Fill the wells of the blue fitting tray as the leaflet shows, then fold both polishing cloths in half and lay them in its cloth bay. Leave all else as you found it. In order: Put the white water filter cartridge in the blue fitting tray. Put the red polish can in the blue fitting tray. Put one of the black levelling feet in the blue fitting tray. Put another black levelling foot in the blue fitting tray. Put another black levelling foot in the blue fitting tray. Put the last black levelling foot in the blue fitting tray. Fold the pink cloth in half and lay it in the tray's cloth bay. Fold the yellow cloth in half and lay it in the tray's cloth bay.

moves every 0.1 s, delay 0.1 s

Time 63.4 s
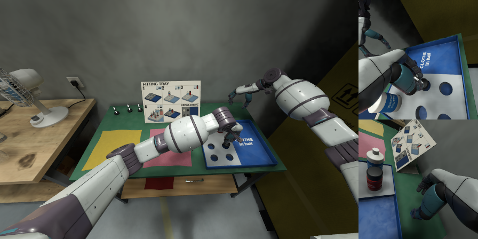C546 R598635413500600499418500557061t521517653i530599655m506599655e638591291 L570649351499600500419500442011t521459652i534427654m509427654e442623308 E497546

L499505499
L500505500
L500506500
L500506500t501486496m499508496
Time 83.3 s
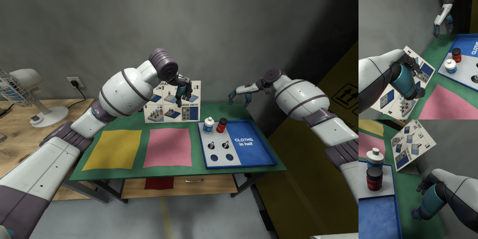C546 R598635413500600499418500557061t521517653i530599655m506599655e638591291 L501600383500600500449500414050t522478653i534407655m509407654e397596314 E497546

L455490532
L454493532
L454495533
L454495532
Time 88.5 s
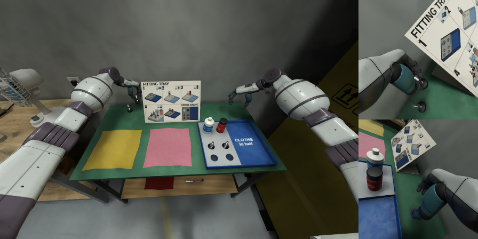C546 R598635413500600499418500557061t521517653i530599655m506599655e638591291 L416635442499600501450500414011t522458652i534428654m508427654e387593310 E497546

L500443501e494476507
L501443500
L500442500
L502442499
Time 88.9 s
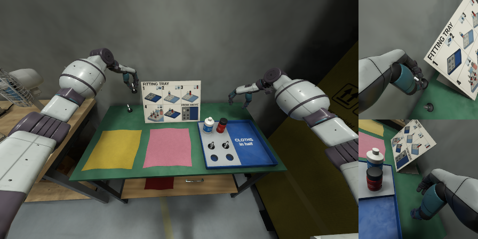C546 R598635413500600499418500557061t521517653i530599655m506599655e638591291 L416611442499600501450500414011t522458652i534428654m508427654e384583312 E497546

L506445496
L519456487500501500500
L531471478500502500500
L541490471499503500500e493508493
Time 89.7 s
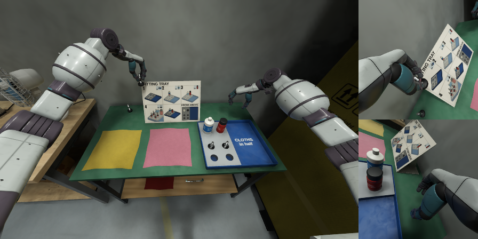C546 R598635413500600499418500557061t521517653i530599655m506599655e638591291 L439591425500600501445500417011t522458652i534428654m508427654e380580311 E497546

L546513467499504500500
L547512468500504499500
L546512468499504499500
L546512468499504499500
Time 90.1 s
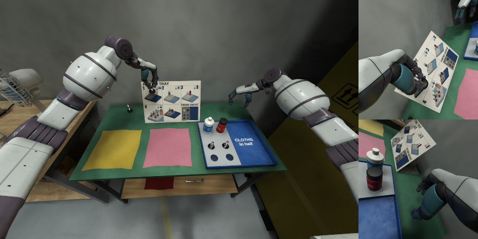C546 R598635413500600499418500557061t521517653i530599655m506599655e638591291 L459596412500600501440500420010t522458652i534428654m508427654e381587308 E497546

L545513468499503500500
L546514468500503500500
L546514468500504500500
L545514468499504499500
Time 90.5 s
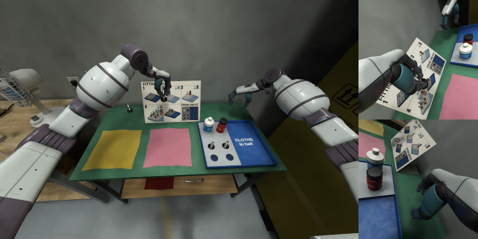C546 R598635413500600499418500557061t521517653i530599655m506599655e638591291 L478602398499600501437500423010t522458652i534428654m508427654e385594308 E497546

L545514468499504499500e514512502
L545516468500504500500e515512502
L544516469500504500500
L545517469499503499500
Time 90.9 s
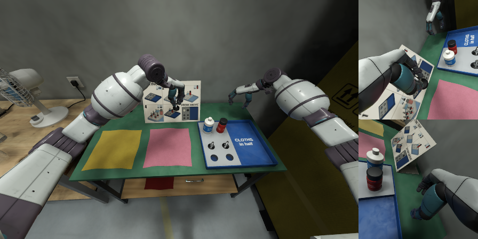C546 R598635413500600499418500557061t521517653i530599655m506599655e638591291 L497608385499600501432500426010t522458652i534428654m508427654e390599308 E497546

L544517469499503499500
L544518469500504500500
L544518469500504500500
L544520468500503500500
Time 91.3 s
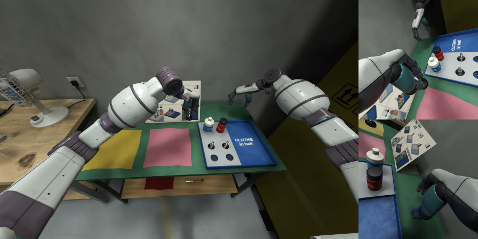C546 R598635413500600499418500557061t521517653i530599655m506599655e638591291 L515616372500600500429500430010t522458652i534428654m508427654e400606309 E497546

L544520469500503500500
L543520469500504500500
L543520469500504499500
L543520469500504499500e528513499
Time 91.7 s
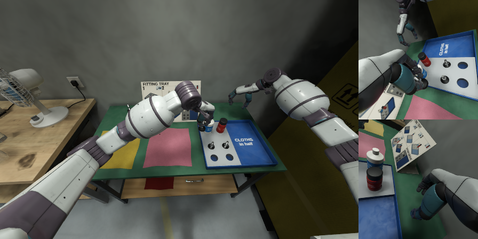C546 R598635413500600499418500557061t521517653i530599655m506599655e638591291 L533625359500600500425500433010t522458652i534428654m508427654e411613309 E497546

L543520469500503500500
L543520469500503500500
L544521469500504500500
L544520470500504499500
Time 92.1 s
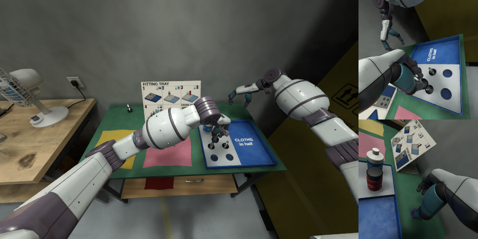C546 R598635413500600499418500557061t521517653i530599655m506599655e638591291 L551633346500600500422500437010t522458652i534428654m508427654e424619309 E497546

L542520470500503499500
L537521473500503500500t500486496i498509497
L530521478
L518520487e511508494
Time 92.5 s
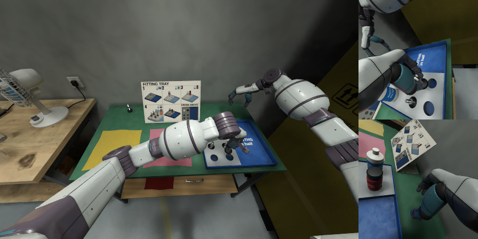C546 R598635413500600499418500557061t521517653i530599655m506599655e638591291 L568642334499600500419499441010t522458653i534428654m508427654e438625306 E497546

L507518495500501499500
L500511500
hold
hold
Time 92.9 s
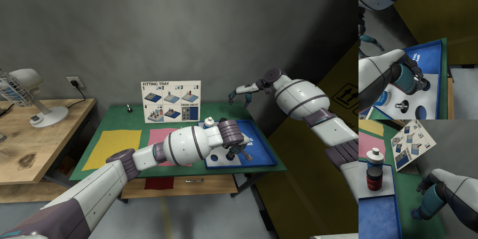C546 R598635413500600499418500557061t521517653i530599655m506599655e638591291 L571648331500600500419500442010t521458653i534429654m508427654e441627304 E497546

hold
hold
L500501499
L499503498
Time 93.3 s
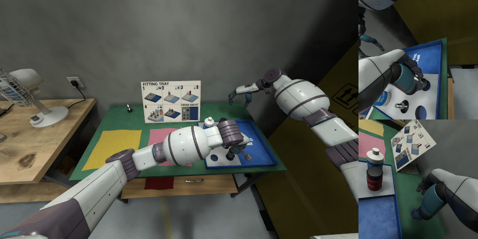C546 R598635413500600499418500557061t521517653i530599655m506599655e638591291 L571648332500600500419500442010t521458653i534429654m508427654e440627304 E497546

L499505498
L500506499
L500506500
L500505500
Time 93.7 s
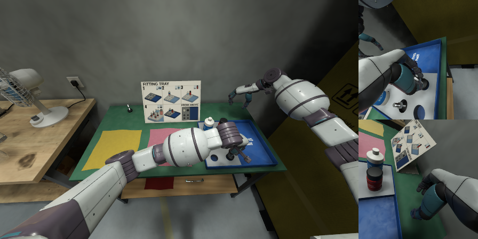C546 R598635413500600499418500557061t521517653i530599655m506599655e638591291 L571651331500600500419500442010t521458653i534429654m508427654e440628303 E497546

L500505500
L500505500
L500506500
L500506500
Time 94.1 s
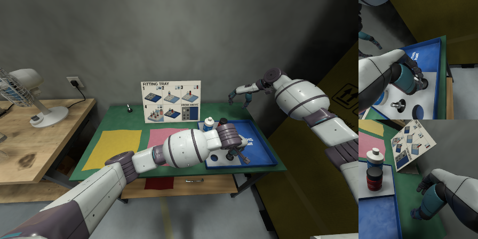C546 R598635413500600499418500557061t521517653i530599655m506599655e638591291 L571653331500600500419500442010t521458653i534429654m508427654e440629302 E497546

L500506500
L500505500
L500505499
L500505499
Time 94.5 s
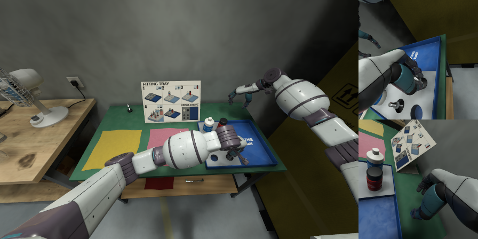C546 R598635413500600499418500557061t521517653i530599655m506599655e638591291 L571655331500600500419500442010t521458653i534429654m508427654e439630301 E497546

L500506500
L500506500
L500506500
L501505500
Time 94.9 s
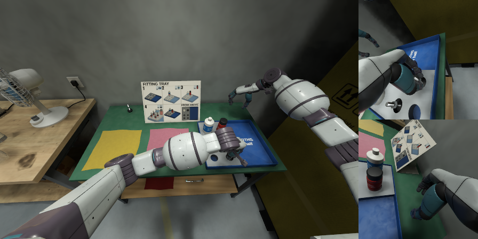C546 R598635413500600499418500557061t521517653i530599655m506599655e638591291 L571658331500600500419500442010t521458653i534429654m508427654e439631300 E497546

hold
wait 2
Lt501493498i499504499m500504499
Lt500501500i500501500m500501500
Li500499500m500499500
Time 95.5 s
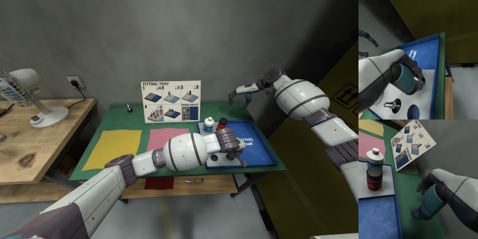C546 R598635413500600499418500557061t521517653i530599655m506599655e638591291 L571659331500600500419500442011t521459653i534428655m508426654e439631299 E497546

hold
Lt500500499i500499500m500499500
Lt500501500i500499500m500499500
Lt500505500i500494500m500495500
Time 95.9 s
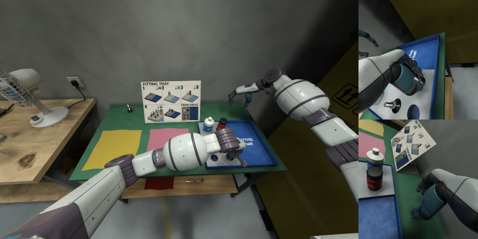C546 R598635413500600499418500557061t521517653i530599655m506599655e638591291 L571659331500600500419500442015t521461653i534427655m508425654e439631300 E497546

Lt500509501i500487500m500489500
Lt500512500i499486500m501487500
Lt500512500i499487500m501488500
Lt500509500i499491500m501492500
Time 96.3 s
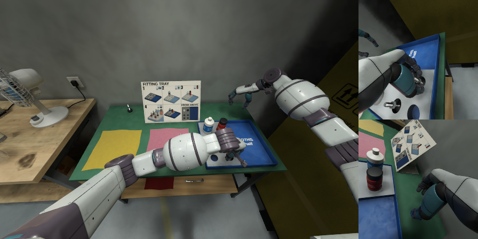C546 R598635413500600499418500557061t521517653i530599655m506599655e638591291 L571659331500600500419500442037t521471653i534414655m509413654e439631300 E497546

Lt500504500m500495500
hold
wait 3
L500494500
L500482500
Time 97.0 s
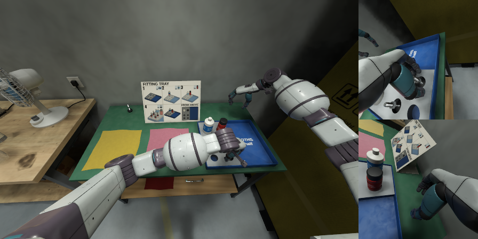C546 R598635413500600499418500557061t521517653i530599655m506599655e638591291 L571659331500600500419500442050t521477653i533407655m509407654e439631300 E497546

L496468502500499500500e500487512
L489458505
L477462510500498500500
L462477516500496500500
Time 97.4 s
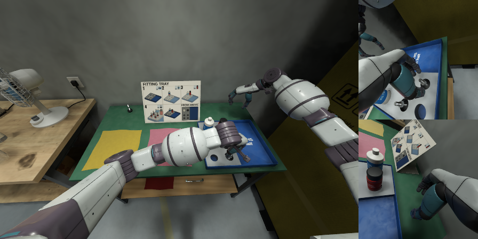C546 R598635413500600500418500557061t521517653i530599655m506599655e638591291 L569647332500600500419500441050t521477653i533407655m509407654e438627304 E497546

L451492521500495501500
L447498523500495501500
L448499523499495500500e455493495
L448500523499496500500
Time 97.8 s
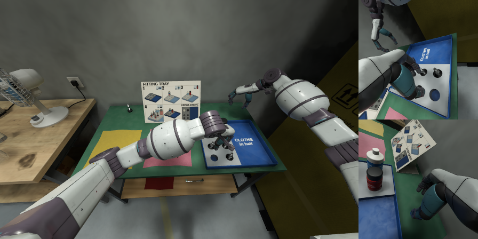C546 R598635413500600499418500557061t521517653i530599655m506599655e638591291 L551641340500600501423501436050t521477653i533407655m509407654e424625304 E497546

L448500523500496501500
L448500523500495501500
L449499522500495500500
L448499523500495500500
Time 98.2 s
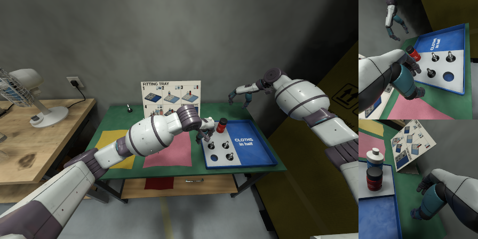C546 R598635413500600499418500557061t521517653i530599655m506599655e638591291 L529641349500600500428500431050t521477653i533407655m509407654e405622300 E497546

L448500522500495501500
L449500523500495501500e463487487
L449500523500495500500e464486487
L448500523500495500500e466486485
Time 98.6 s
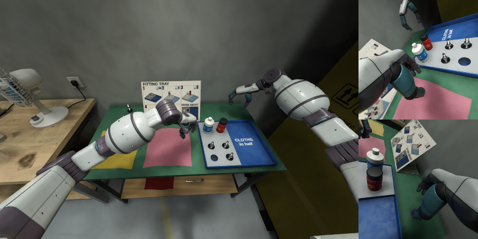C546 R598635413500600499418500557061t521517653i530599655m506599655e638591291 L508640359500600500433500426050t521477653i533407655m509407654e389618294 E497546

L448500522499495500500e469487484
L449499522500495500500e471486485
L448500522500495501500
L448500523500495501500
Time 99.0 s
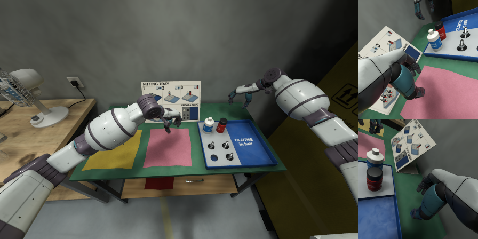C546 R598635413500600500418500557061t521517653i530599655m506599655e638591291 L486640369500600500438500421050t521477653i533407655m509407654e376612288 E497546

L448498523500495500500
L449499523500495500500
L449500523500495500500
L449500524500495500500
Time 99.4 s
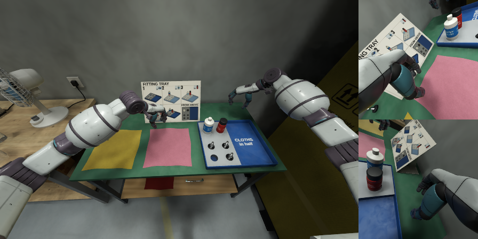C546 R598635413500600499418500557061t521517653i530599655m506599655e638591291 L464640378500600500444500417050t521477653i533407655m509407654e366606282 E497546

L450500525500495500500
L451499528501495500500
L452499530501495501500e491487499
L453500531500495501500
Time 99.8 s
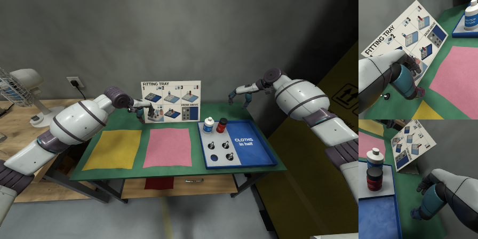C546 R598635413500600499418500557061t521517653i530599655m506599655e638591291 L443639389500600500450500413050t521477653i533407655m509407654e360602278 E497546

L454499533500495501500
L456500535500495500500
L459499538501495500500
L461500540501495500500
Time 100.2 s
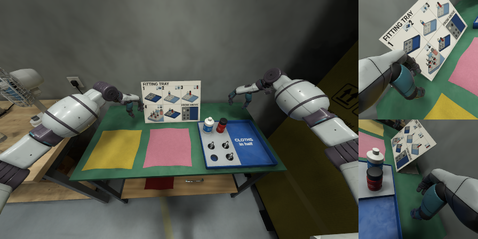C546 R598635413500600499418500557061t521517653i530599655m506599655e638591291 L424639403500600499456499410050t521477653i533407655m509407654e359598280 E497546

L465500542501495501500
L467500545501495501500
L468499546501496501500
L468499546501496501500
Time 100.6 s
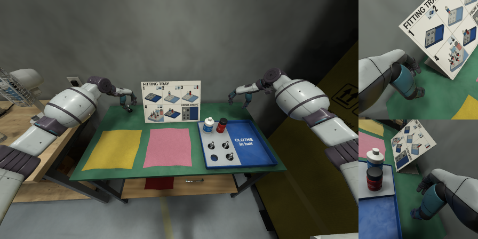C546 R598635413500600499418500557061t521517653i530599655m506599655e638591291 L409639420500600500462500407050t521477653i533407655m509407654e365596289 E497546

L471502543501495501500
L475507537501496501500
L483512526501497501500
L492516513e510498509
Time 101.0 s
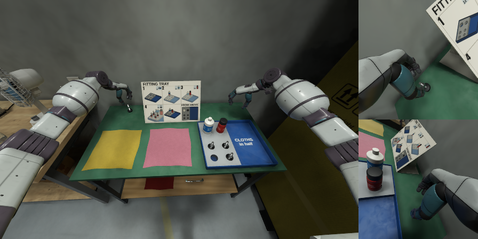C546 R598635413500600499418500557061t521517653i530599655m506599655e638591291 L396640438501600499468500405050t521477653i533407655m509407654e375591302 E497546

L499514504
hold
hold
hold
